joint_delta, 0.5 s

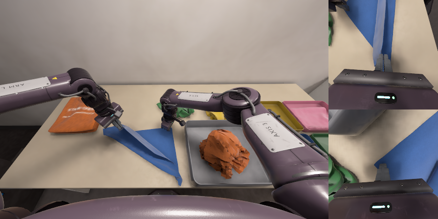R joints 80 4 -114 60 -64 3 89, 525 -36 14, -1 0 -100, -87 50 0, 0. L joints 104 58 -113 110 -70 8 18, 449 222 176, 1 -14 -99, -83 56 -9, 3. Torso joints 779. Base. Head 0 50. Camera 131 -13 689, 64 1 -77, 0 -100 -1

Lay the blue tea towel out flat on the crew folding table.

R497494493465503514477500 L516656494596468484425503 B500500500
